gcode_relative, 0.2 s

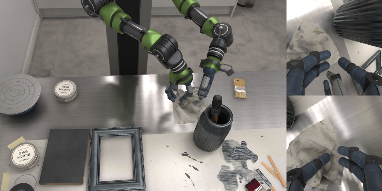R 490 180 65, 19 1 -98, -37 -93 -8, 13, tips 0 -15 145, 12 14 146, -12 14 146. L 511 266 115, 47 -21 -86, 74 -44 51, 13, tips 0 16 145, 12 -15 147, -12 -15 147. Camera 1099 -40 929, -59 8 -81, 8 100 4

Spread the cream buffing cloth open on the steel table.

T1 G91 G1 X-31.0 Y16.6 Z-3.3 A5.2 B3.1 C-3.3 S13.2
T2 G91 G1 X-19.6 Y13.4 Z-12.7 A3.1 B4.0 C-5.7 S14.3
